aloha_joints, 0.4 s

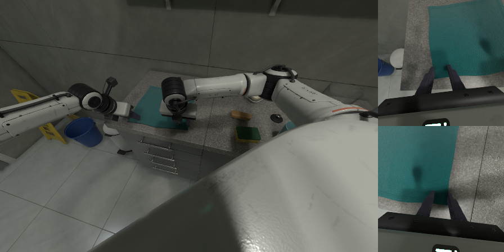R joints 71 40 -82 112 -124 98 -71, 474 -204 20, 26 -22 -94, -64 -77 0, 40. L joints 88 14 -105 71 83 -46 21, 631 -13 21, 38 -32 -87, -65 -76 0, 40. Torso joints 355. Camera 135 -38 477, 53 -31 -79, -51 -86 0
[1.538, 0.252, -1.839, 1.234, 1.447, -0.803, 0.374, 0.31, 1.239, 0.692, -1.428, 1.949, -2.164, 1.718, -1.237, 0.32, 0.355]

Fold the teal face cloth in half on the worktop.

[1.531, 0.248, -1.841, 1.231, 1.439, -0.797, 0.378, 0.32, 1.233, 0.688, -1.431, 1.938, -2.169, 1.708, -1.240, 0.32, 0.355]
